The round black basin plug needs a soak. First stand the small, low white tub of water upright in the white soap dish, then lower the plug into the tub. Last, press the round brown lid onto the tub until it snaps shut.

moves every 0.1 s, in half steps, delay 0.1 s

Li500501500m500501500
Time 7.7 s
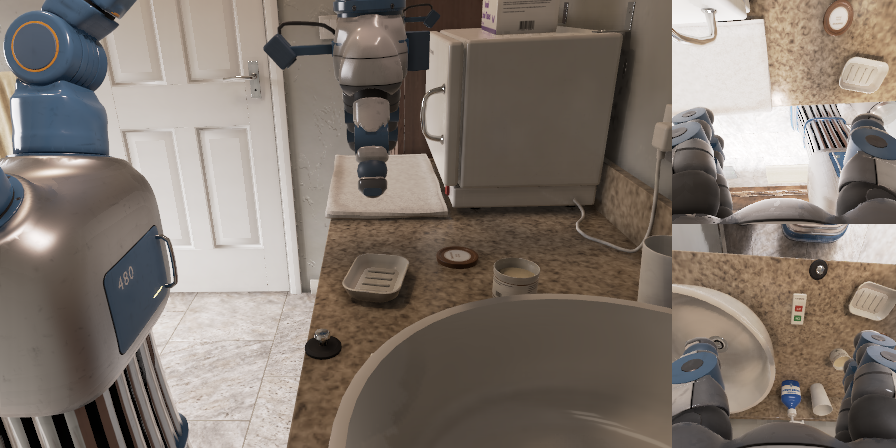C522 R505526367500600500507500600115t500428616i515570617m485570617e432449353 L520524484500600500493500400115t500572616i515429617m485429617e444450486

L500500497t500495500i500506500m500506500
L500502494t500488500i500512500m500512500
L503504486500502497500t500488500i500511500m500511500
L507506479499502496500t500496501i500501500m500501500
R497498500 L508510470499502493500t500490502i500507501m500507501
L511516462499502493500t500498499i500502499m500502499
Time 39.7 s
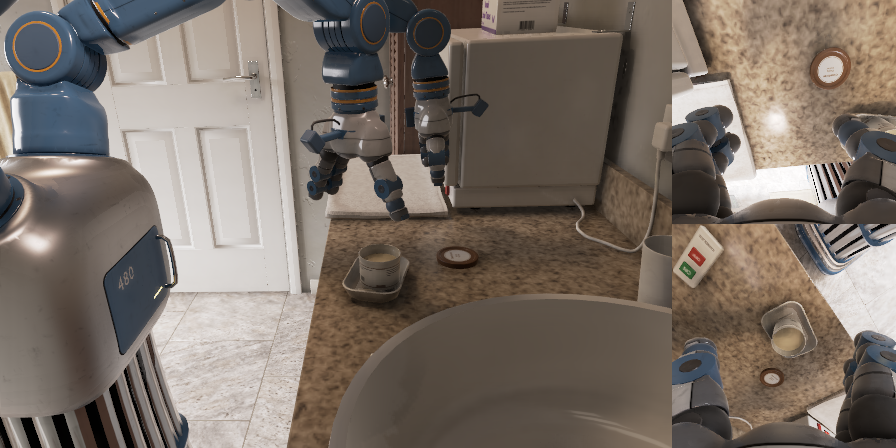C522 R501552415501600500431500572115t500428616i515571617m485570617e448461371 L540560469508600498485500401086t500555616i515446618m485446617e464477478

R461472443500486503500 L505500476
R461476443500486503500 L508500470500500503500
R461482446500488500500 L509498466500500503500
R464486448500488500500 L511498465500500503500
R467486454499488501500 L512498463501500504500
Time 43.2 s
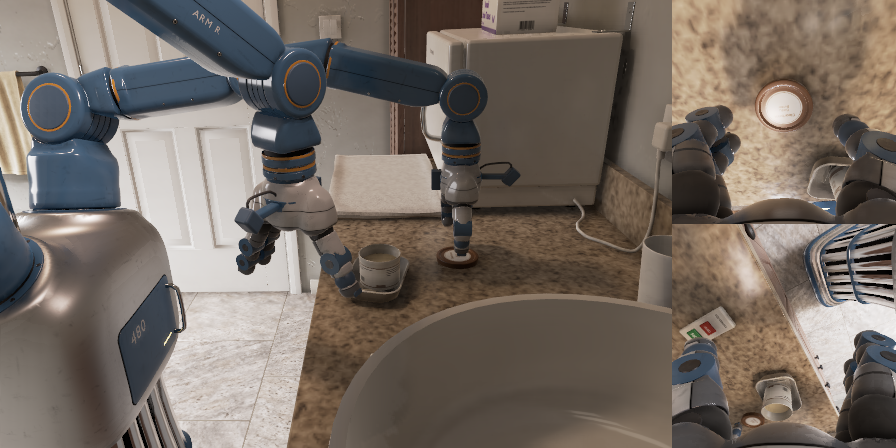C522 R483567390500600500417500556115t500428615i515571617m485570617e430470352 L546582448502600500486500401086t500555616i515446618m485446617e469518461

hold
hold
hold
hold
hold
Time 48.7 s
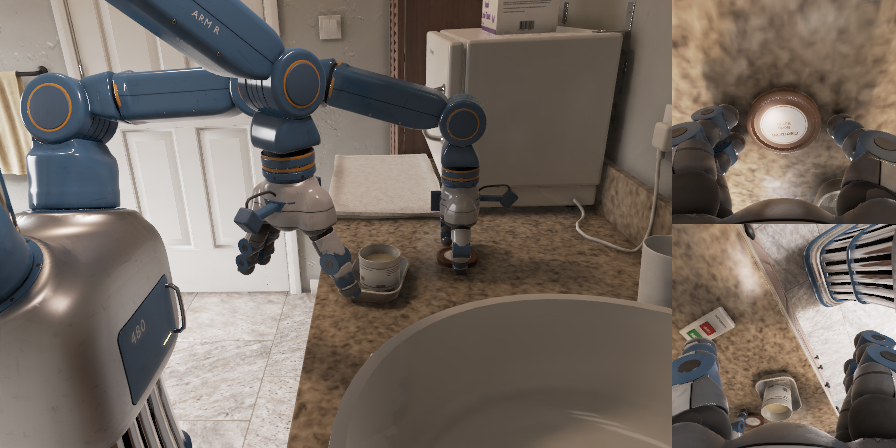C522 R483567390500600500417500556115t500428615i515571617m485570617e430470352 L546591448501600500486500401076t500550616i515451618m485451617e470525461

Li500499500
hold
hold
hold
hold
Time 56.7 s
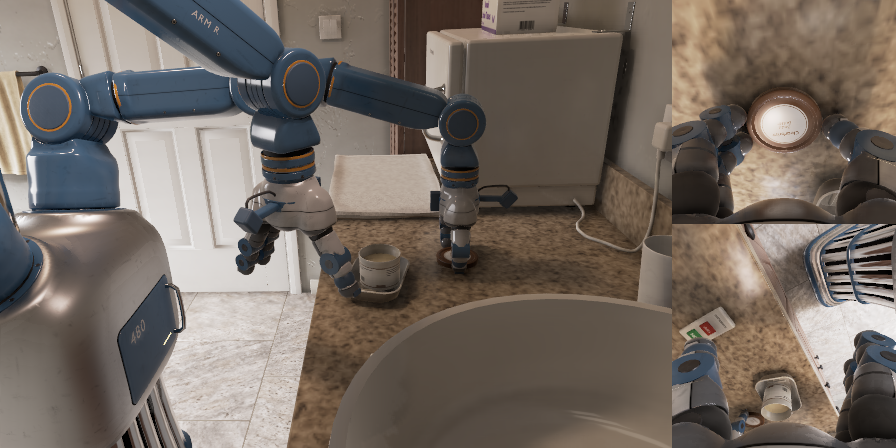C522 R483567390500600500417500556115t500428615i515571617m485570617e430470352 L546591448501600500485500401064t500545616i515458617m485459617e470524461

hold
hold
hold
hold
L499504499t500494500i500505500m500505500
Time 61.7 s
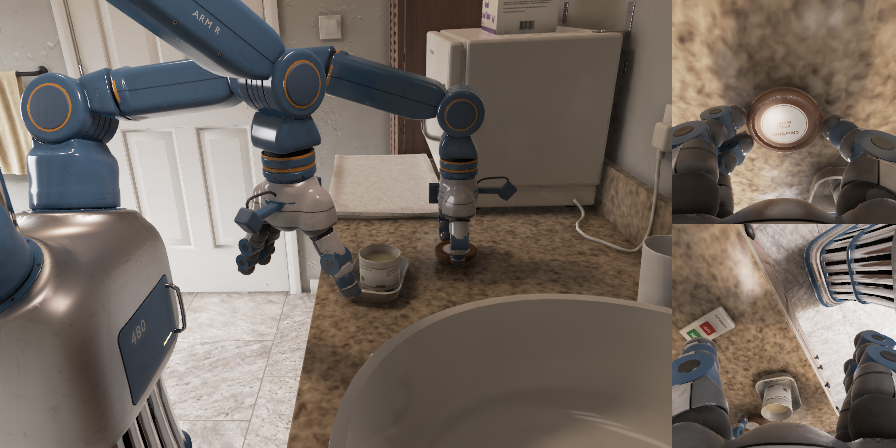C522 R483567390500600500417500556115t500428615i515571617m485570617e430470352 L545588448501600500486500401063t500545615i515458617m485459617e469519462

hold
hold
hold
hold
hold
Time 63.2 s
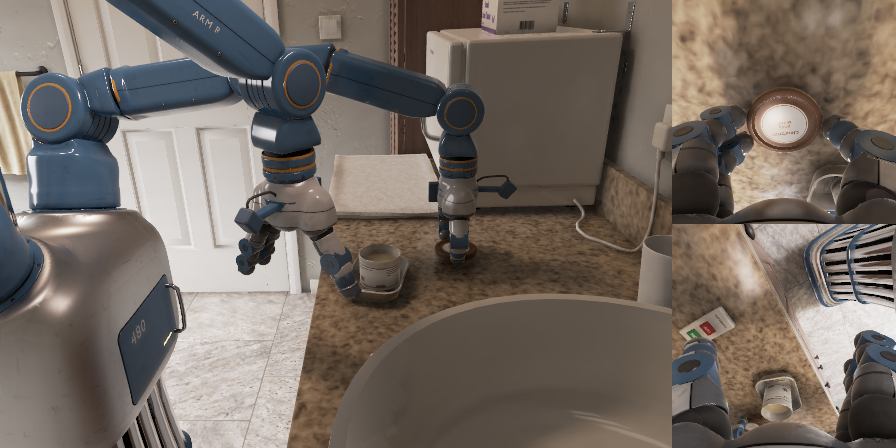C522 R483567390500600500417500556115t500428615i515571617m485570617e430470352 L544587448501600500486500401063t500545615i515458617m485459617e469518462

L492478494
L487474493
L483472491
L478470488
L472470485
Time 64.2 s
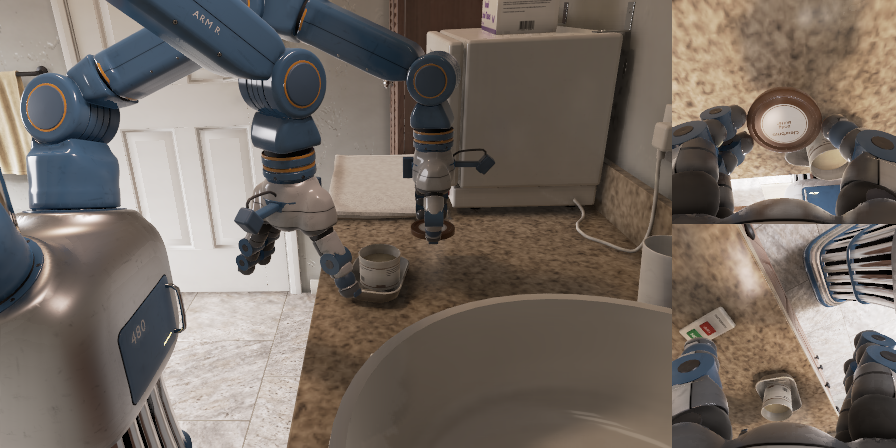C522 R483567390500600500417500556115t500428615i515571617m485570617e430470352 L531574440501600500486500401063t500545615i515458617m485459617e461493463

L457486475
L457490475
L458492477
L462496478
L465500478
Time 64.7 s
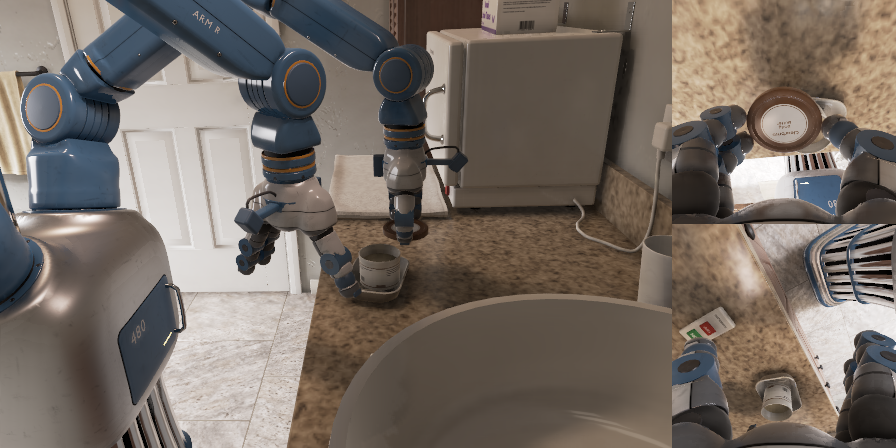C522 R483567390500600500417500556115t500428615i515571617m485570617e430470352 L520571434501600500486500401063t500545615i515458617m485459617e455483462

L466502480
L472504483
L476506487
L480506488
L485508493
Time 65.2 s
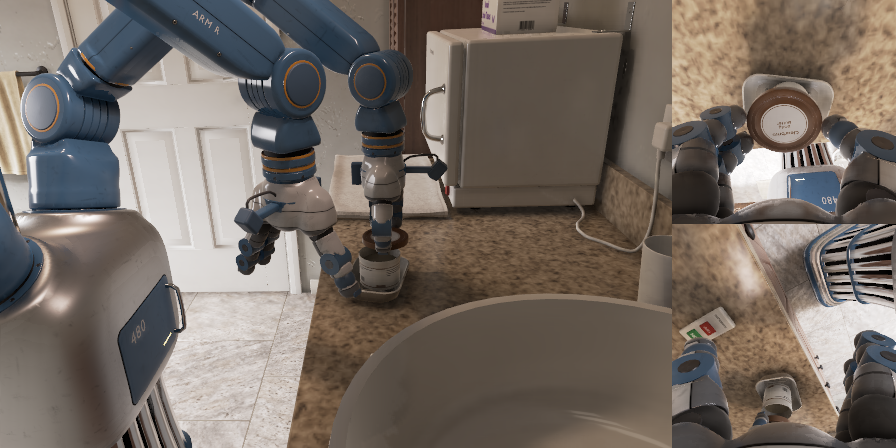C522 R483567390500600500417500556115t500428615i515571617m485570617e430470352 L513572429501600500486500401063t500545615i515458617m485459617e453480460

L490506496
L494504497
hold
hold
hold
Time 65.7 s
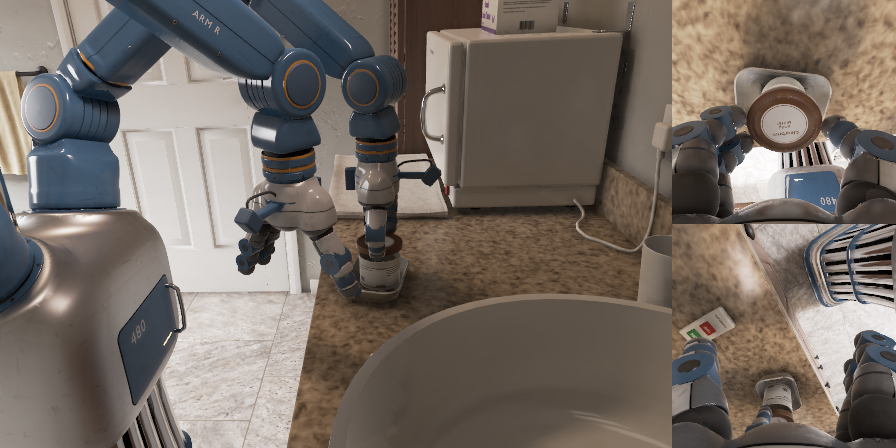C522 R483567390500600500417500556115t500428615i515571617m485570617e430470352 L511574428501600500486500401063t500545615i515458617m485459617e452479460

hold
hold
hold
hold
Lt500496500i500504499m502504499
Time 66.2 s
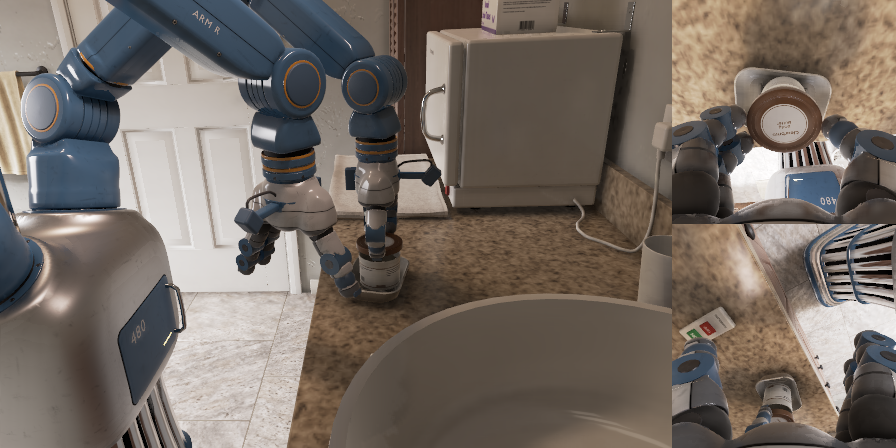C522 R483567390500600500417500556115t500428615i515571617m485570617e430470352 L511574428501600500486500401063t500545615i515458617m485459617e452479460

hold
hold
L499500499
L499502499
L497504500
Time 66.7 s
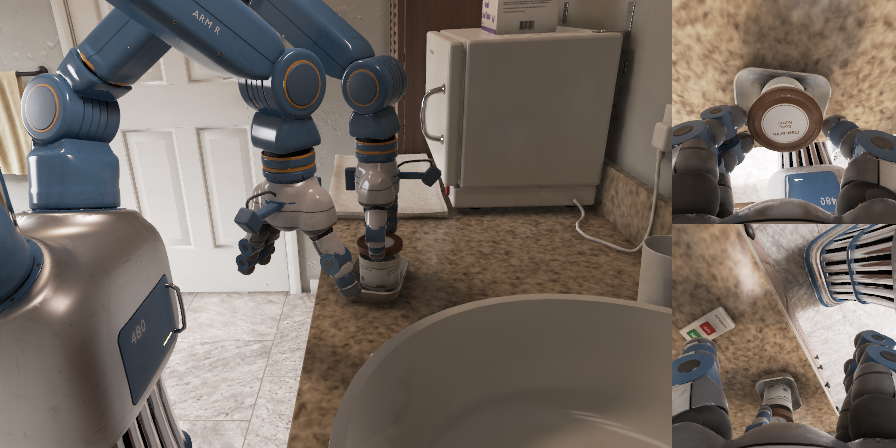C522 R483567390500600500417500556115t500428615i515571617m485570617e430470352 L511574428501600500486500401061t500544616i515460617m486461617e452479460

L499504501t500496499i500503500m498503500
L499504501t500495499i500504500m498504500
L500504500t500496500i500503501m498503501
Lt500496501i500504501m499503501
Lt500496501i500504501m500504501
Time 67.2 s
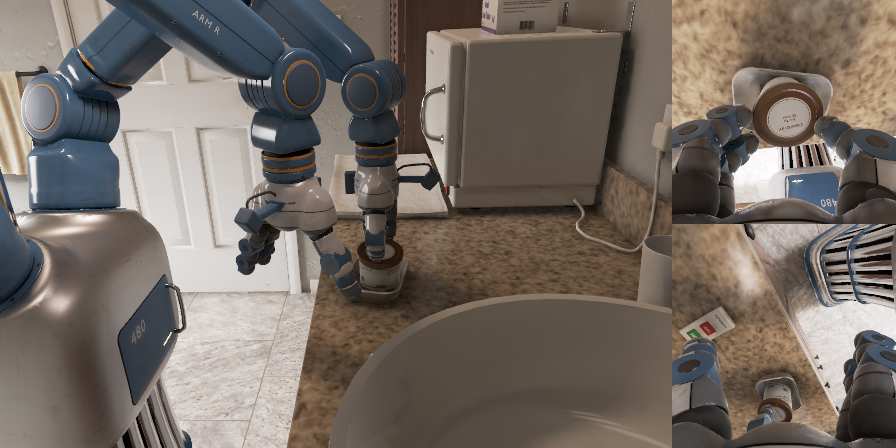C522 R483567390500600500417500556115t500428615i515571617m485570617e430470352 L511575428501600500486500401050t500538615i515464617m485465617e452480460

Lt500496500i500504500m500504500
Lt500495500i500505500m500505500
Lt500495500i500505500m500505500
Lt500496500i500505500m500505500
Lt500496500i500505500m500505500
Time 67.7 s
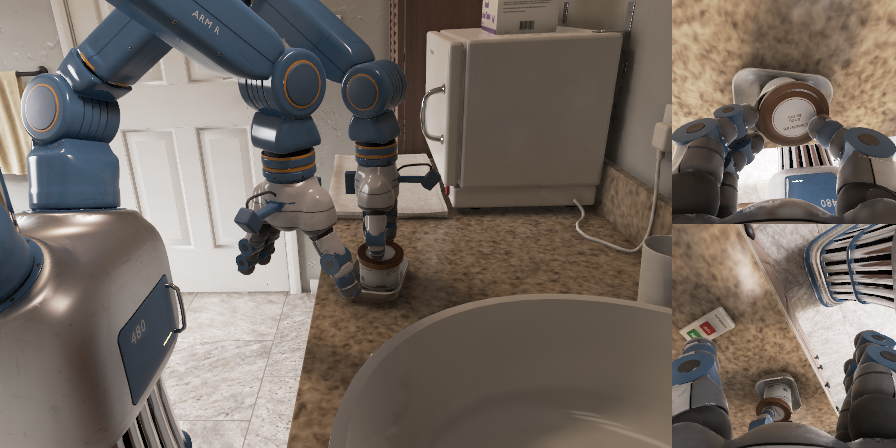C522 R483567390500600500417500556115t500428615i515571617m485570617e430470352 L511575428501600500486500401040t500532616i515469618m485470617e452480460

Lt500496500i500505500m500505500
Lt500496500i500505500m500505500
Lt500496500i500500499m500505500
Lt500496500i500499500m500505500
Lt500496500m500505500
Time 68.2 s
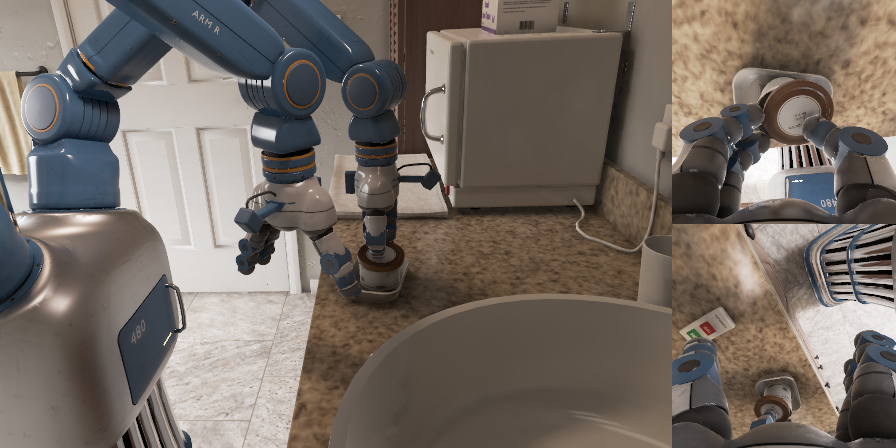C522 R483567390500600500417500556115t500428615i515571617m485570617e430470352 L511575428501600500486500401029t500527616i515473617m485477618e452480460

Lt500496500m500501500
Lt500495500
hold
Lt500495500
Lt500495500
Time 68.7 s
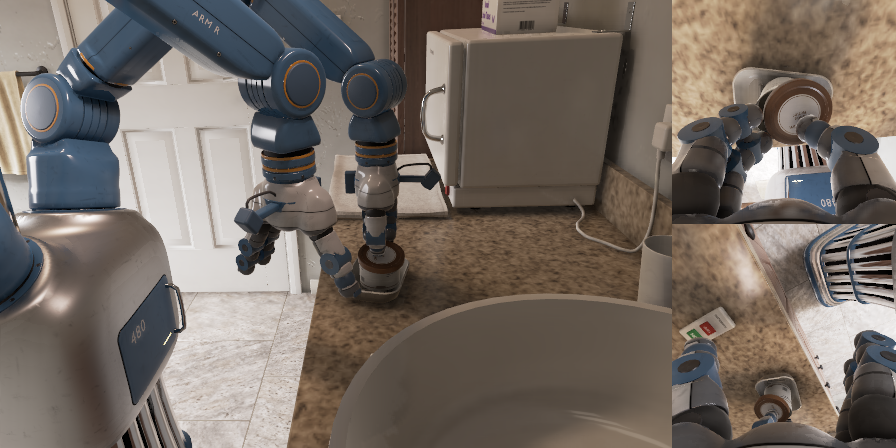C522 R483567390500600500417500556115t500428615i515571617m485570617e430470352 L511575428501600500486500401024t500522616i515472618m485478618e452480460

Lt500495500
Lt500494500
Lt500494500
Lt500494500
Lt500493499m500501499
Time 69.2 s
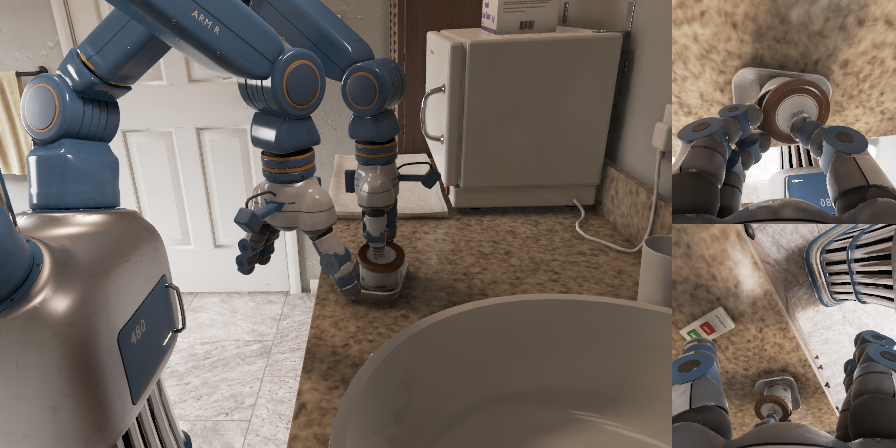C522 R483567390500600500417500556115t500428615i515571617m485570617e430470352 L511575428501600499486499401019t500516617i515472618m485476618e452479460

Lt500493499
Lt500497498i500502499m500503499
Lt500496497i500504499m500505498
Lt500496497m500506498
Lt500503500i500499500m501500500
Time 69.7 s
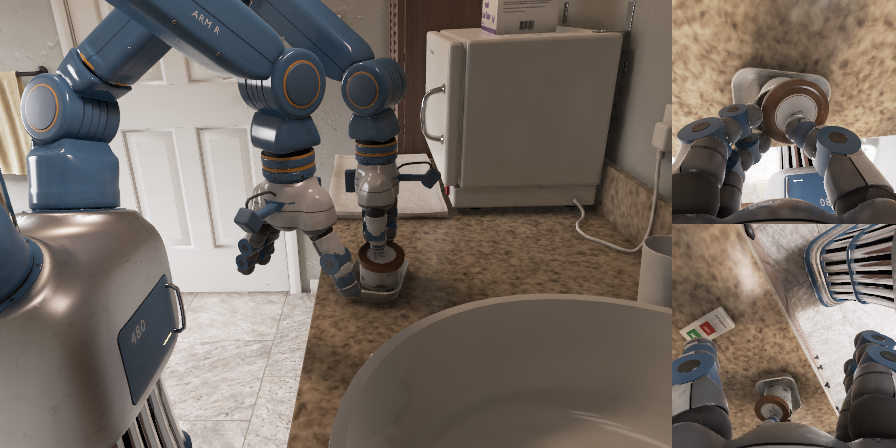C522 R483567390500600500417500556115t500428615i515571617m485570617e430470352 L511575428501600499486499401014t500512616i515473617m484477618e452479460

L499502501t500523504i500486502m500484502
Lt500540502i500475501m500470501
Lt500542500i500476500m500473500
L500498500t500533496i500480498m500477498
Lt500517496
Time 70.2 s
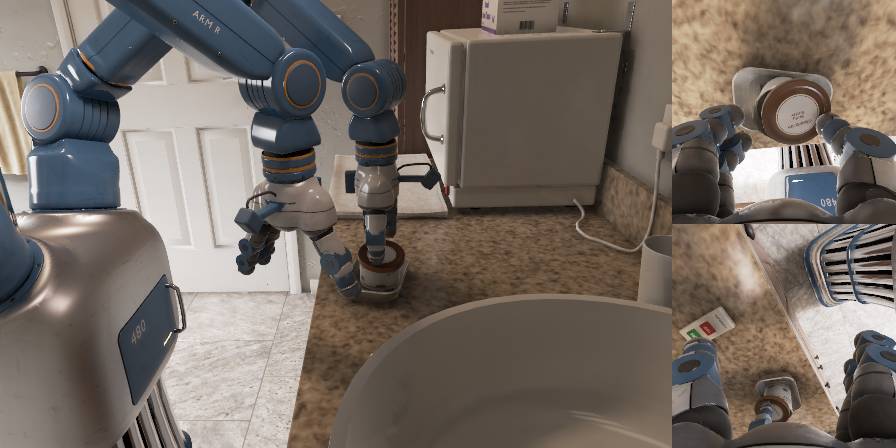C522 R483567390500600500417500556115t500428615i515571617m485570617e430470352 L511575428501600500486500401076t500550618i515451618m485452619e452479460

Lt500507498i500493499
hold
L499500499
hold
L499500499
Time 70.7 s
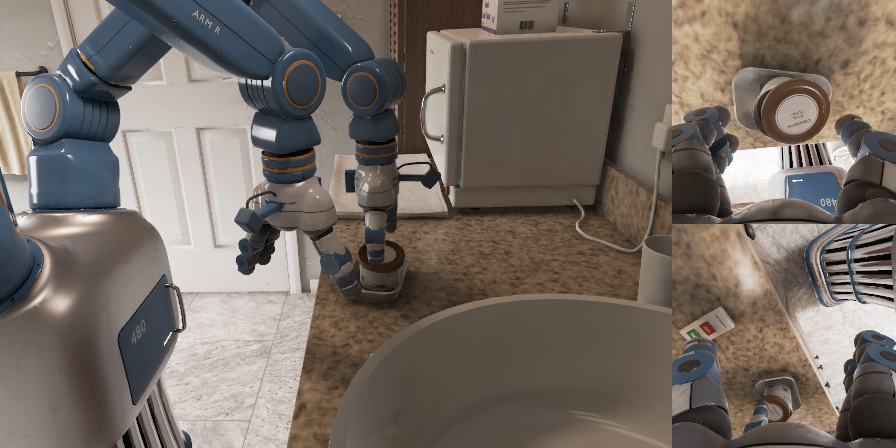C522 R483567390500600500417500556115t500428615i515571617m485570617e430470352 L511575428501600500486500401090t500557616i515445617m485445617e452479460

L500498497
L499498496
L499500496
L499500496
L499498496
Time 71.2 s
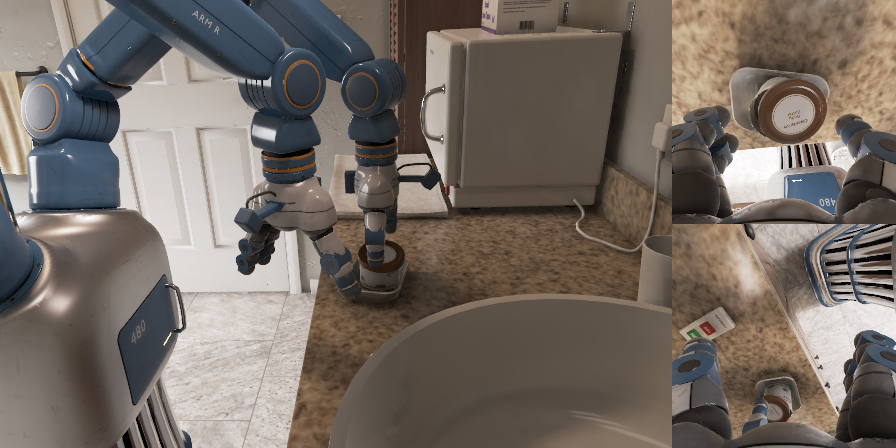C522 R483567390500600500417500556115t500428615i515571617m485570617e430470352 L511575427501600500485500401090t500557616i515445617m485444617e452480459

L499498496
L500498494
hold
L499500496
hold
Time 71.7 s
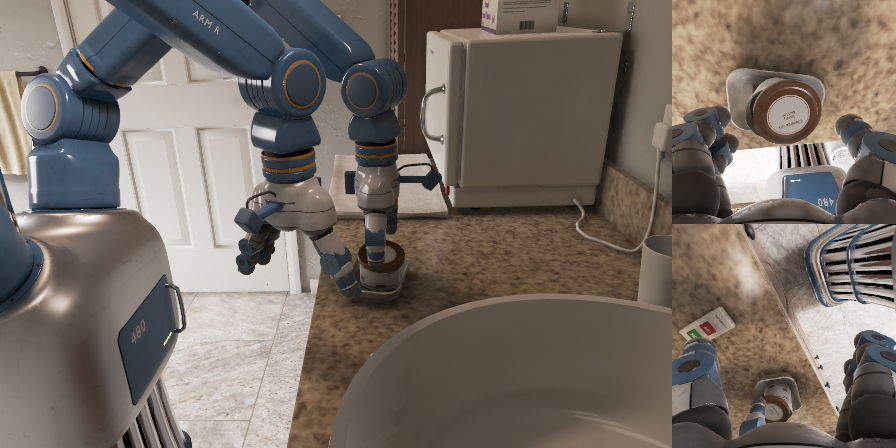C522 R483567390500600500417500556115t500428615i515571617m485570617e430470352 L511575426501600500486500401090t500557616i515445617m485444617e452480458

L500500497
hold
L499498499
hold
hold
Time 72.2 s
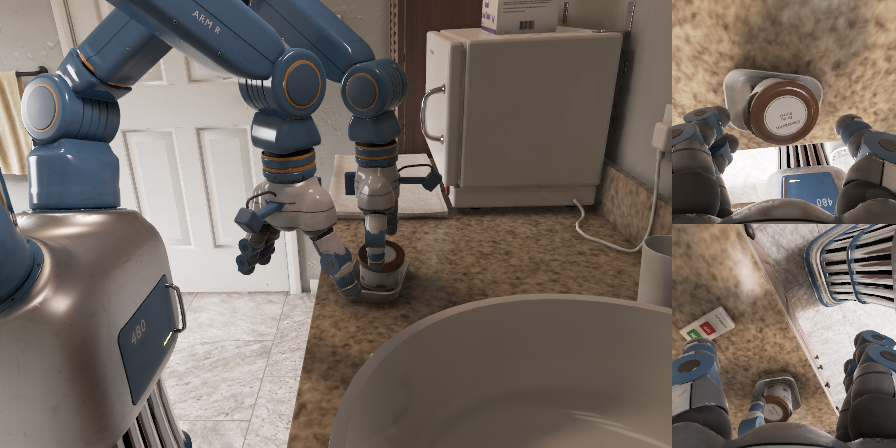C522 R483567390500600500417500556115t500428615i515571617m485570617e430470352 L511575425501600500486500401090t500557616i515445617m485444617e452480458

hold
L500502500500498500500
L500502500500496500500
L501504501500492500500
L500506503500488500500
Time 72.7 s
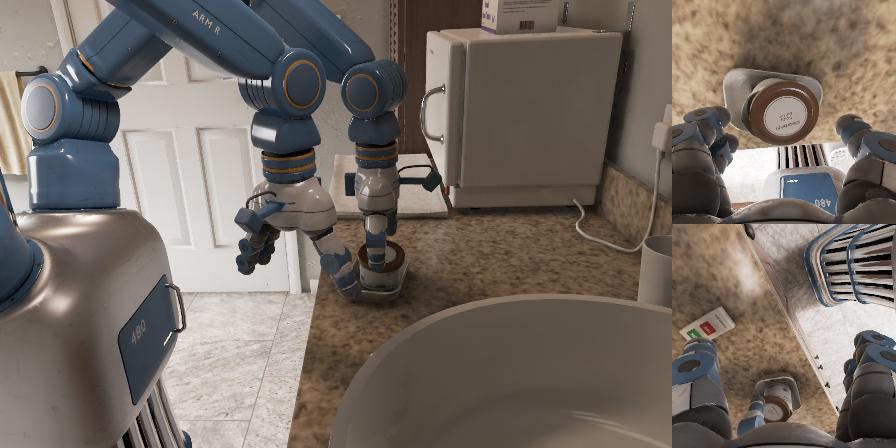C522 R483567390500600500417500556115t500428615i515571617m485570617e430470352 L511575426501600500489500401090t500557616i515445617m485444617e452480458

L500510503500484500500
L501512501500482500500
L500512500501480501500
L500512500501480501500
L499512501500486500500
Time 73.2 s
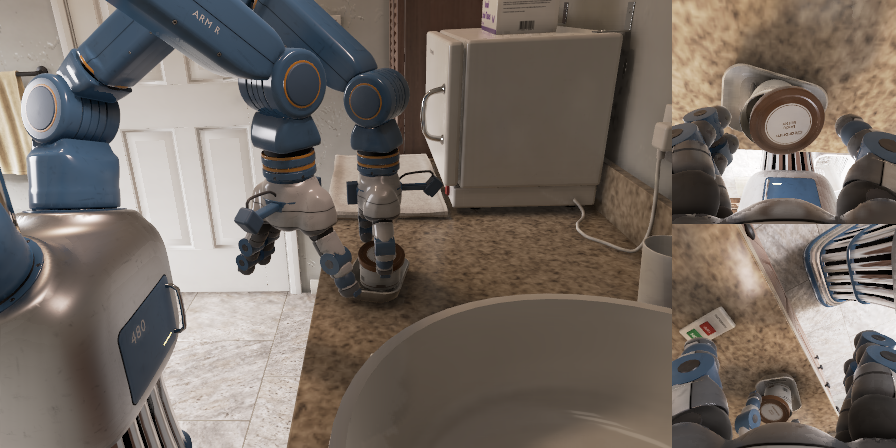C522 R483567390500600500417500556115t500428615i515571617m485570617e430470352 L511578426500600500507500400090t500557616i515445617m485444617e453482455

L499512501500490500500
L499510501
L500506500
L500504500
L500502500
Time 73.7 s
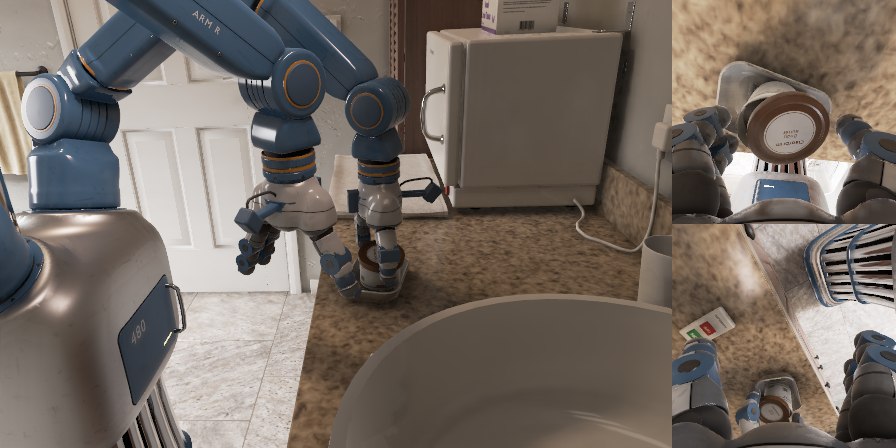C522 R483567390500600500417500556115t500428615i515571617m485570617e430470352 L511581426500600500511500401090t500557616i515445617m485444617e454483455

hold
L499500501
hold
L499498504
L499498504
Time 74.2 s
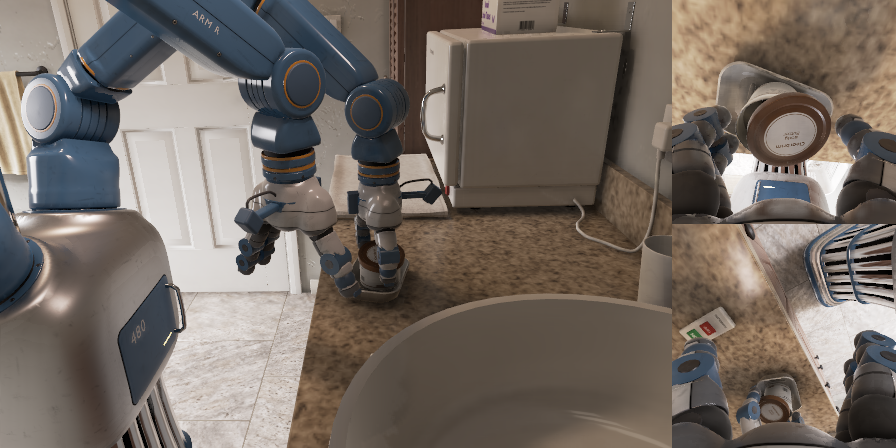C522 R483567390500600500417500556115t500428615i515571617m485570617e430470352 L511581427500600500511500401090t500557616i515445617m485444617e454483455

L499498504
L499498504
L500498506
L498498507
L498498507
